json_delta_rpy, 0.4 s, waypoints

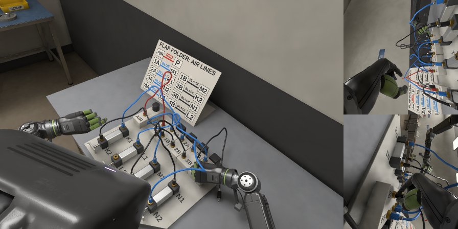R 463 -191 66, 75 37 -54, -40 91 6, 1, tips 11 35 123, 16 56 125, 7 45 63, -10 43 55, -22 42 51. L 502 200 207, 84 -42 -34, 24 85 -47, 17, tips 15 -24 125, 15 -70 125, 7 -44 74, -10 -40 66, -21 -39 59. Base. Camera -16 -129 826, 70 8 -71, 17 -98 6

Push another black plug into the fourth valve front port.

{"right": {"position": {"x": 0.9, "y": 0.3, "z": 1.9}, "rotation": {"roll": -0.4, "pitch": 0.9, "yaw": 0.2}, "grip": 0.00, "thumb": {"thumb_x": 7.6, "thumb_y": 29.8, "thumb_z": -12.9}, "index": {"index_x": 6.0, "index_y": -30.0, "index_z": -16.8}, "middle": {"middle_x": 0.0, "middle_y": 0.0, "middle_z": 0.1}, "ring": {"ring_x": -0.5, "ring_y": -0.3, "ring_z": 0.4}, "little": {"little_x": 0.7, "little_y": -0.8, "little_z": 0.8}}, "left": {"position": {"x": 1.3, "y": -0.2, "z": -0.5}, "rotation": {"roll": 0.1, "pitch": 0.0, "yaw": 0.0}, "thumb": {"thumb_x": 0.1, "thumb_y": 0.2, "thumb_z": 0.0}, "index": {"index_x": -0.2, "index_y": -0.2, "index_z": 0.0}, "ring": {"ring_x": 0.0, "ring_y": 0.0, "ring_z": 0.1}, "little": {"little_x": 0.4, "little_y": 0.1, "little_z": -0.1}}}
